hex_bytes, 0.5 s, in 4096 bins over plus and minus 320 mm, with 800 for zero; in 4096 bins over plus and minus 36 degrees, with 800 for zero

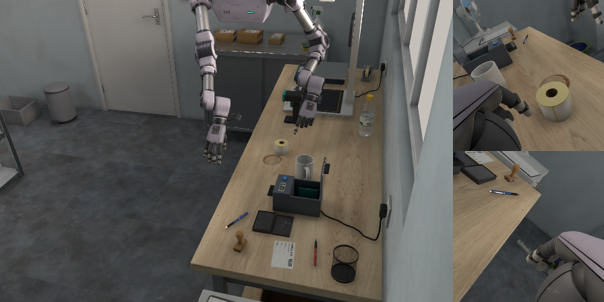R -82 1078 1642, 0 100 0, -29 0 -96, 96, tips 15 -12 123, 26 105 124, 5 106 125, -16 106 122, -40 102 103. L 300 1070 1842, -22 97 6, 29 0 96, 63, tips 15 7 124, 25 -98 126, 5 -44 74, -11 -40 66, -27 -37 60. Base. Camera 2061, -3 54 84, 100 5 0

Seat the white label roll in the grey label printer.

80080080080080080000080080080080080080080080080080080080080080080080869D7BC7F6C777FE575800800800800800800800800800800800800800800800800800800
